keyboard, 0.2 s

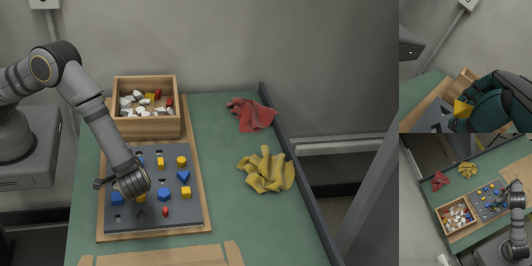R -188 798 756, -27 85 45, -8 -48 87, 23, tips 13 21 104, 18 57 106, 4 56 105. Base. Camera 897, 3 67 74, 100 -5 0

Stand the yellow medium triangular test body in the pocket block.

> a4 w13 k4 q3 j5 x15
